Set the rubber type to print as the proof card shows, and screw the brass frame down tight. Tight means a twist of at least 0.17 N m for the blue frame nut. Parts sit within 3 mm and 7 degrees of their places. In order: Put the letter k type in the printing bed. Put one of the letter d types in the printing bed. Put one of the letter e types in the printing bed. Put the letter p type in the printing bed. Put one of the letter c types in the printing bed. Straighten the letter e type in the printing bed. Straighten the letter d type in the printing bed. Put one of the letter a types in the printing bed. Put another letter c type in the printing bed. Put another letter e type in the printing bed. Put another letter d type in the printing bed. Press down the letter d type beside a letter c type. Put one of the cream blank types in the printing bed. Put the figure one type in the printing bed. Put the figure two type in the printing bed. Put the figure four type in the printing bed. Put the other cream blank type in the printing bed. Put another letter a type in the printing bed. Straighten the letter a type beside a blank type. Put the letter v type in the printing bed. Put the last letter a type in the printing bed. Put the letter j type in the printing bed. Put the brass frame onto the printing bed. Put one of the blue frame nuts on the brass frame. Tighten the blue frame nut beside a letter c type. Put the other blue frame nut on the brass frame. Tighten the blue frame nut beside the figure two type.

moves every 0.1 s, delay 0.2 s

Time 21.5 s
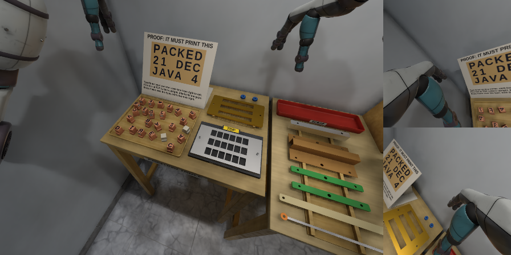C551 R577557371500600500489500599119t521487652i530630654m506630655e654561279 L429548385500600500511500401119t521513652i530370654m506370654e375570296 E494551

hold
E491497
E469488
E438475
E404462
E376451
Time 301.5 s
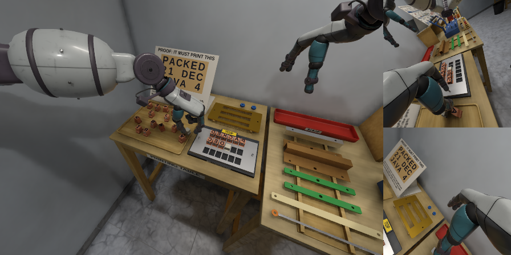C546 R585558365500600500495500600119t521486652i530630654m506630654e657563269 L497602346500600500400500507014t521466653i523418655m508446592e372525302 E497546

L481500505500519500500
L481500506500519501500
L482501506499519502500
L482501506499519502500e509504507
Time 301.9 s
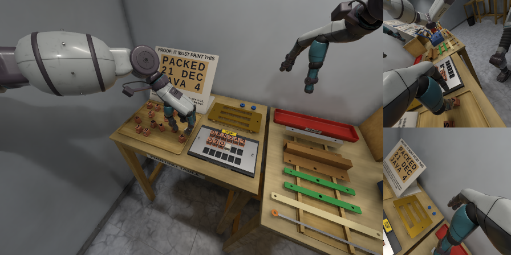C546 R585558365500600500495500600119t521486652i530630654m506630654e656563269 L489602348501600500406501534014t521466653i523418655m508446592e372530302 E497546

L482501506500519501500
L482501505500519501500
L481502504499519502500e509502507
L481500506500519502500
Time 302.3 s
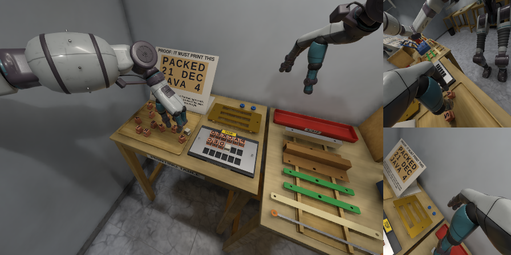C546 R585559365500600500495500600119t521486652i530630654m506630654e656564269 L481602351501600500419501559014t521466653i523418655m508446592e374534304 E497546

L481500507500519501500
L482500506500519501500e509498507
L482500506500519502500
L481500505500519502500
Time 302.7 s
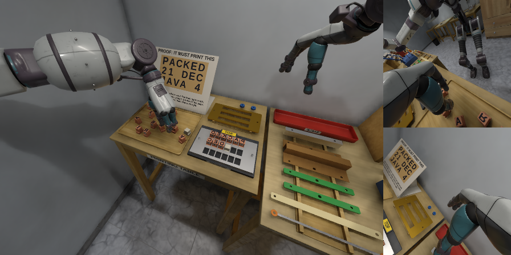C546 R585559365500600500495500600119t521486652i530630654m506630654e656564269 L473603353502600500438501579014t521466653i523418655m508446592e376535306 E497546

L481500504500519502500
L481500504500519502500e508496505
L482500504500520502500
L482500505501520502500
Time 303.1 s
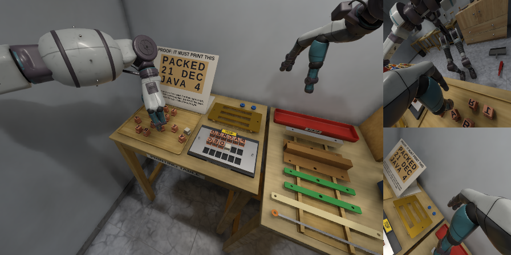C546 R585558365500600500495500600119t521486652i530630654m506630654e656563269 L465602355502600500462501593014t521466653i523418655m508446592e379534308 E497546

L481502506500519502500
L480500507500519502500e505494503
L481500506501519502500e505486503
L482499506501519502500e505480502
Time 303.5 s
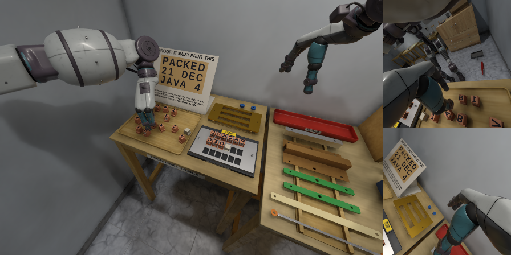C546 R585559365500600500495500600119t521486652i530630654m506630654e656564269 L457603357501600500490501599014t521466653i523418655m508446592e381535309 E497546

L482500506500519502500e507477502
Re500498499 L482501506500518501500e506477501
L484504504501516501500
L487508503501513502500
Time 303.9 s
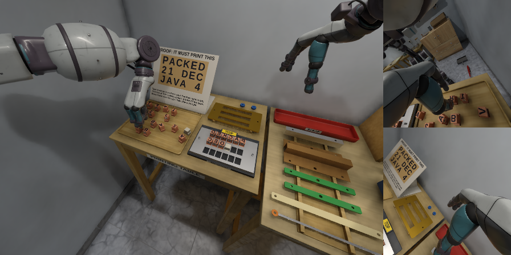C546 R585559365500600500495500600119t521486652i530630654m506630654e656564269 L450603359501600499518501598014t521466653i523418655m508446592e383528310 E497546

L490508504501510501500
L494510502500507501500
L496508501500504501500
L498505501e502498501
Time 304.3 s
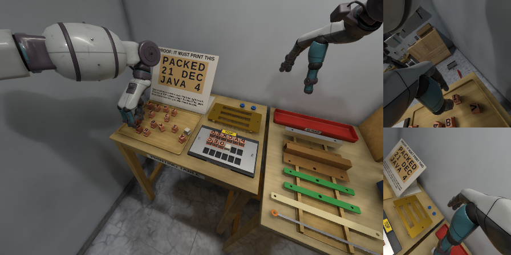C546 R585559365500600500495500600119t521486652i530630654m506630654e656564269 L444605361501600500537500593014t521466653i523418655m508446592e383525310 E497546

L499504500501501500500
hold
hold
hold
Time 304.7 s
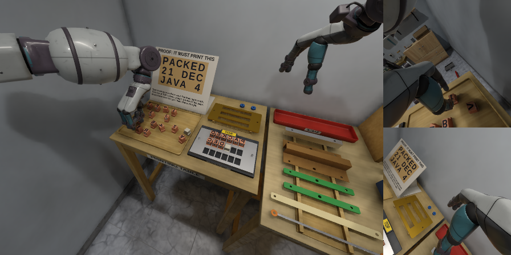C546 R585559365500600500495500600119t521486652i530630654m506630654e656564269 L443608361500600500540500591014t521466653i523418655m508446592e383526310 E497546

L500501501
L499502501
L499504501
L499506500
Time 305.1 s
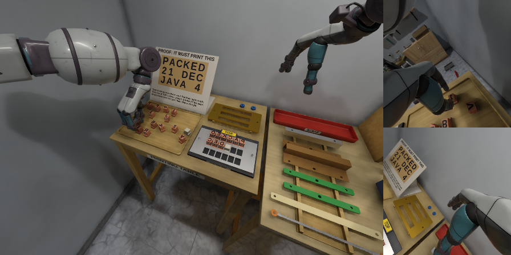C546 R585559365500600500495500600119t521486652i530630654m506630654e657564269 L443609361500600500541500591014t521466653i523418655m508446592e383526310 E497546

L500508500
L500508501
L500507501
L500507500
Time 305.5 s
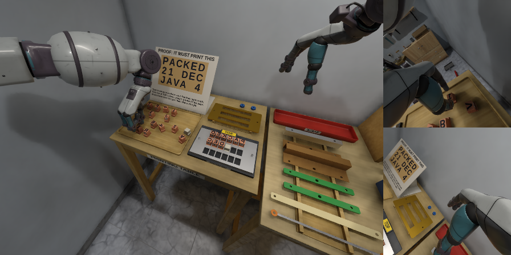C546 R585559365500600500495500600119t521486652i530630654m506630654e657564269 L442611362500600500541500591014t521466653i523418655m508446592e383528310 E497546

L500506499
L500504500
L500502500
L500501500
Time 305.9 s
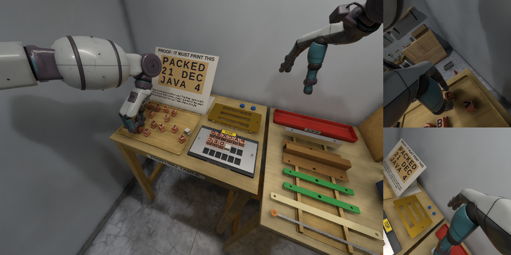C546 R585559365500600500495500600119t521486652i530630654m506630654e656564269 L443614362500600500541500591014t521466653i523418655m508446592e383529310 E497546

Lt500498500i500502500
Lt500495500i500505500
hold
Lt500496500i500505500
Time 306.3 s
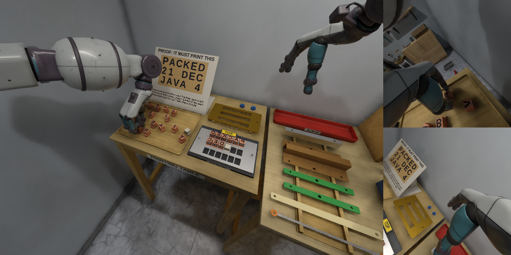C546 R585559365500600500495500600119t521486652i530630654m506630654e656564269 L442615362500600500541500591013t521466653i523418655m508446592e383530310 E497546

Lt500496500i501505500
Lt500501500i501503500
Lt500496498i501505498m500500499
Lt501490497i501510497m501500496
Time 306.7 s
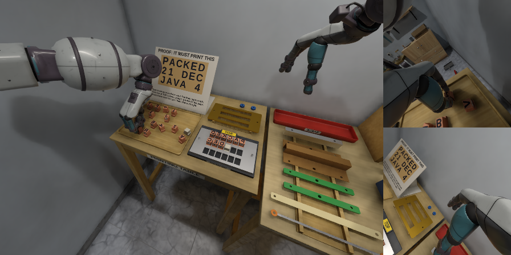C546 R585559365500600500495500600119t521486652i530630654m506630654e656564269 L442615362500600500541500591006t522461654i524423655m508446593e383530310 E497546

Lt501485496i501512496
Lm500500496
Li502513496m500500496
Lm500500496
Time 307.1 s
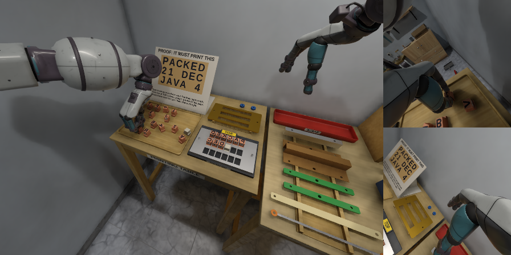C546 R585559365500600500495500600119t521486652i530630654m506630654e657564269 L442615362500600500541500591004t521460653i524425655m509446589e383530310 E497546

Lm500500496
hold
L500498500499500500500t502487496m500500496
L500495500
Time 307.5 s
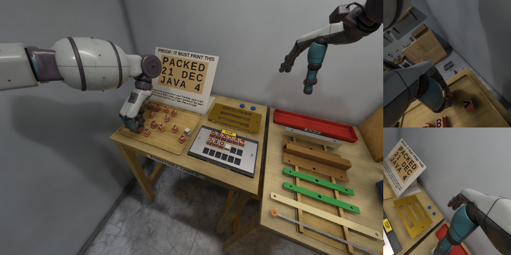C546 R585559365500600500495500600119t521486652i530630654m506630654e656564269 L442615362500600500541500591004t521460653i524425655m509446584e383530310 E497546

L500491500
L500488500m500499498e500490499
L500485500
L501484500
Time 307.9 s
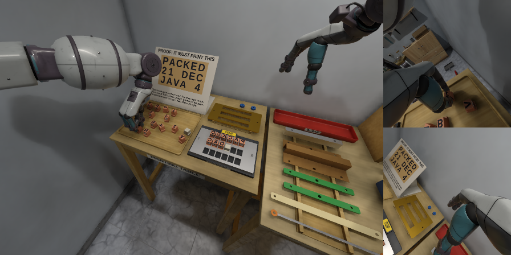C546 R585559365500600500495500600119t521486652i530630654m506630654e656564269 L442613362500600499541500591004t521460653i524425655m509446581e383529310 E497546

L502484500500499500500
L503484500500497501500
L506487498500494501500
L509490497500491500500
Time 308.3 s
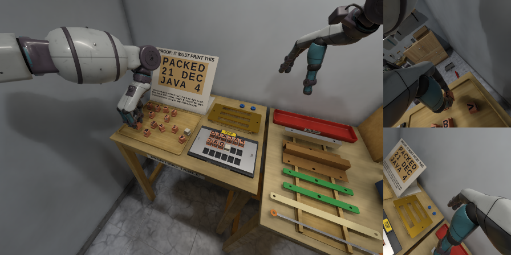C546 R585560365500600500495500600119t521486652i530630654m506630654e657564269 L443607362500600500540500592005t521460653i524425655m509445579e383526310 E497546

L512494496499488500500
L515498496499485500500e502499501
L518501495500483500500
L519501494500482499500
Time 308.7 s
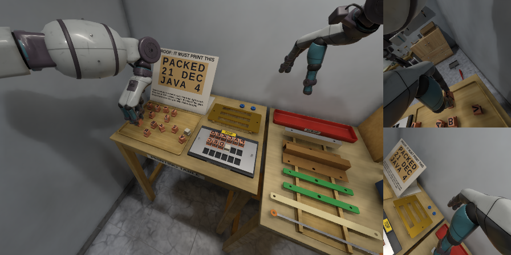C546 R585560365500600500495500600119t521486652i530630654m506630654e657564269 L446602361499600500528501596005t521460653i524425655m509445579e384525310 E497546

L519499494500481499500
L518500494500481499500e498500499
L519500494500481499500
L519500494500481500500
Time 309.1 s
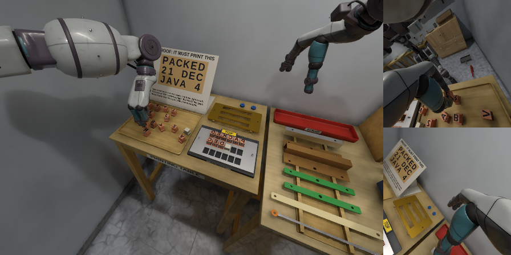C546 R585559365500600500495500600119t521486652i530630654m506630654e656564269 L454601358499600500502501600005t521460653i524425655m509445579e384525310 E497546

L519499495500481500500
L519500494500481499500e494500496
L519500494500481499500
L519500494500481499500
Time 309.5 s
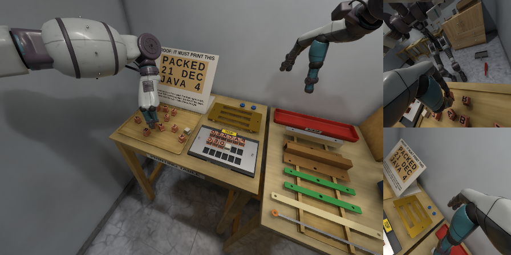C546 R585558365500600500495500600119t521486652i530630654m506630654e656563269 L462601355498600500475500597005t521460653i524425655m509445579e383524309 E497546

L520500494500481499500e493500495
Re500499500 L520499494500481499500
L520499494501481499500e492496494
L520502493500481499500
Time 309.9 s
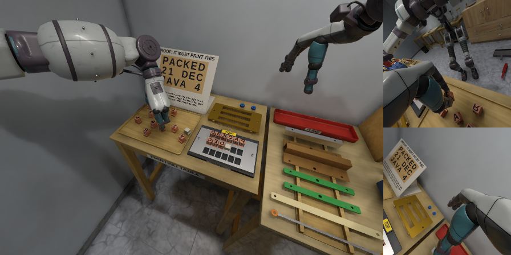C546 R585559365500600500495500600119t521486652i530630654m506630654e656564269 L471602353498600499449500586005t521460653i524425655m509445579e381525308 E497546

L521499495501481499500
L520501493501481499500e492497494
L520500493501481499500
L519499494500481499500e493493494
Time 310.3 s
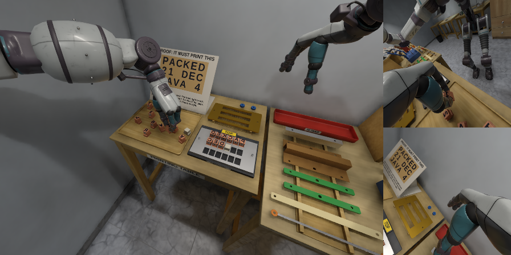C546 R585559365500600500495500600119t521486652i530630654m506630654e657564269 L479601351498600499427500568005t521460653i524425655m509445579e379524306 E497546

L519500495500481499500t503487497m500499499
L520500495501481499500
L520501494501481499500e498489496
Re500501501 L519500494501481499500
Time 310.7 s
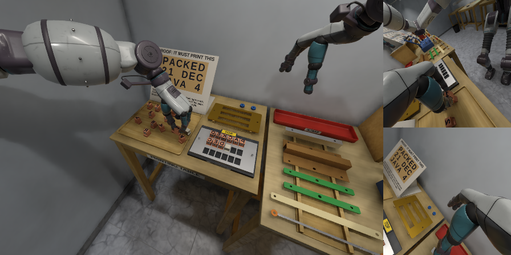C546 R585559365500600500495500600119t521486652i530630654m506630654e657564269 L488601348498600499411499546005t522460653i524425655m509444579e377521305 E497546

L519499493501481499500
L519497494501481499500
L519501493501481499500
L520500494501481499500e513468499
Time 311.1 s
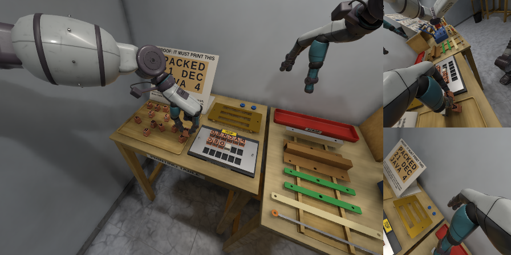C546 R585558365500600500495500600119t521486652i530630654m506630654e657563269 L496601346499600499402499519005t522460653i524425655m509444578e377513303 E497546

L520499493501481500500e518464500
L520499493501481500500e519468501
L520499493501481499500e520472502
L518499493501482499500e521475502
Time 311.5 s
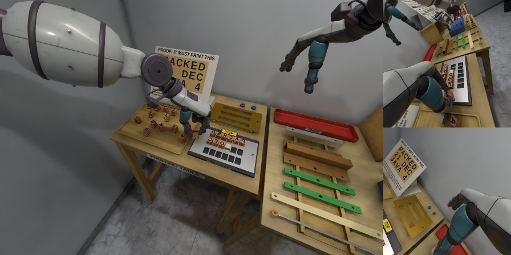C546 R585558365500600500495500600119t521486652i530630654m506630654e657563269 L504601343499600499400499491005t522460653i524425655m509444578e383501304 E497546

L517500494501483500500e519483503
L518501494500484500500e513498506
L519500494500483500500e505516510
L520500495501482500500e503528514
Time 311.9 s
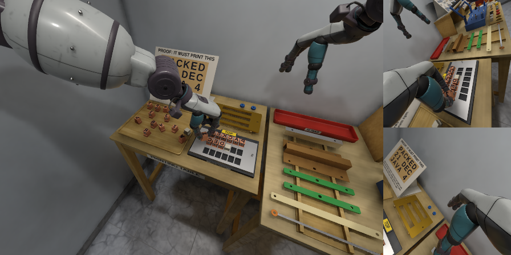C546 R585559365500600500495500600119t521486652i530630654m506630654e657563269 L512601340500600499406499465005t522460653i524425655m509444578e391492305 E497546

L520500495502481500500
L521500494502481499500
L522500494503481499500
L521500494503481499500
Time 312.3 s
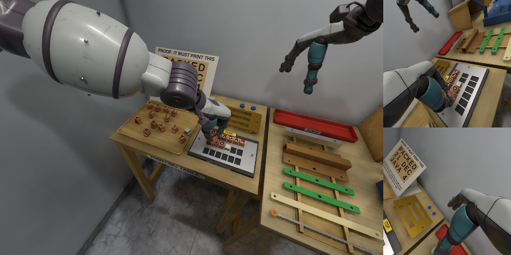C546 R585559365500600500495500600119t521486652i530630654m506630654e657563269 L521601338500600499419499442005t522460653i524425655m509444578e395500310 E497546

L519500494503481499500e527509514
L519501493503481499500
L519500494503481499500
L518499494503483499500e532503512
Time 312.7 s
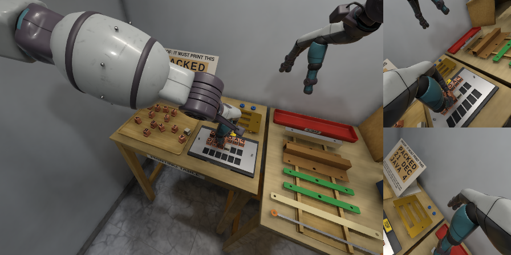C546 R585559365500600500495500600119t521486652i530630654m506630654e657563269 L529601336501600502438502421005t522460653i524425655m509444578e403505316 E497546

L514501494502486499500
L511503495502488499500
L508505497502491499500
L505507498503495499500
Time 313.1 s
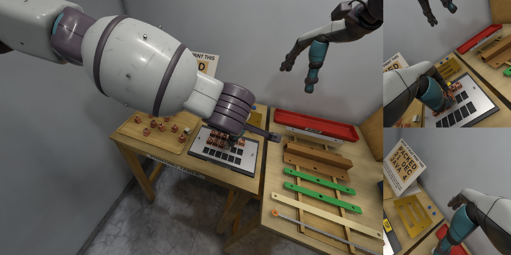C546 R585558365500600500495500600119t521486652i530630654m506630654e656563269 L536600333503600506460506409005t523460653i524425655m509444578e416507321 E497546

L502507499
L501506499
L500504500
hold
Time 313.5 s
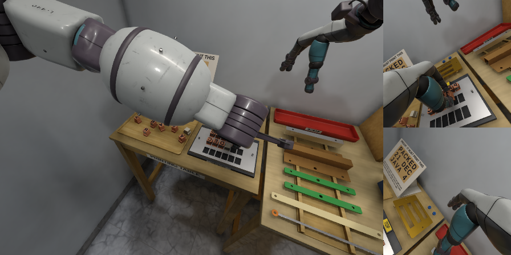C546 R585558365500600500495500600119t521486652i530630654m506630654e656563269 L539603332504600509468510406005t522460653i524425655m509444578e421510323 E497546

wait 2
L500500500
L500502500500500501500e504496500
L500503501500501502500t501487496
L501502502500502502500
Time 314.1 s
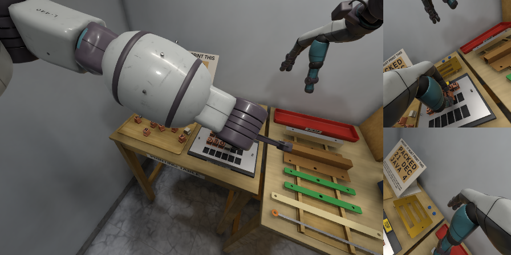C546 R585558365500600500495500600119t521486652i530630654m506630654e656563269 L539604332504600509468510406005t522460653i524425655m509444578e421511323 E497546

L501503501
L500504501
L500505500
L500504500
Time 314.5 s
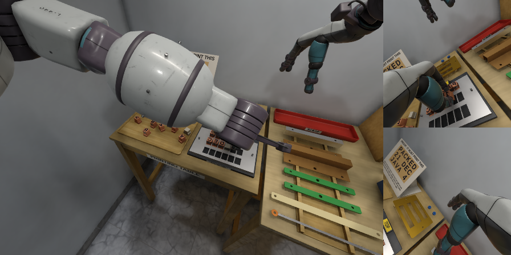C546 R585558365500600500495500600119t521486652i530630654m506630654e656563269 L539605333502600509466509406005t522460653i524425655m509444578e423510323 E497546

L500504500
L500505500
L500505500
L500505501
